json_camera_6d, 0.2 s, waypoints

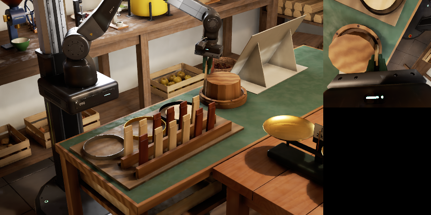R 196 -161 2106, -5 88 47, -92 -22 33, 9. Base. Camera 936, -4 -89 -45
{"arm": {"position": [0.196, -0.161, 2.106], "rotation": [-0.398, 0.414, -0.818, -0.916, -0.224, 0.332], "gripper": 0.009}, "base": [0.000, 0.000, 0.000]}

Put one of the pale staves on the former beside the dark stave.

{"arm": {"position": [0.196, -0.159, 2.107], "rotation": [-0.398, 0.426, -0.813, -0.917, -0.221, 0.333], "gripper": 0.027}, "base": [0.000, 0.000, 0.000]}
